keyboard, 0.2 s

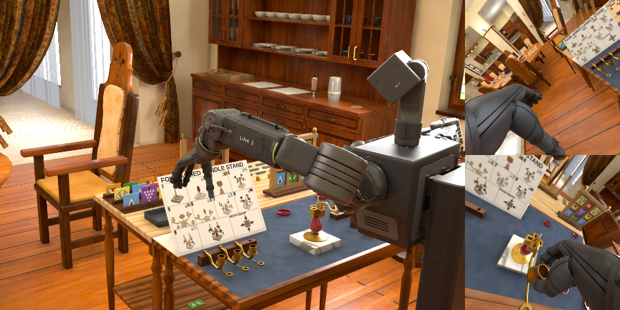R 411 699 1834, 1 98 -18, -32 17 93, 19, tips 12 23 104, 20 54 105, 5 55 105, -9 36 47, -18 36 43. L -73 442 1207, 0 100 0, 71 0 -70, 81, tips 13 10 103, 18 -89 104, 3 -90 105, -11 -90 102, -24 -88 86. Base. Camera 918, 1 28 96, 100 -3 0

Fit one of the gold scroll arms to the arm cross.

R> f10 s3 i3 j1 x15
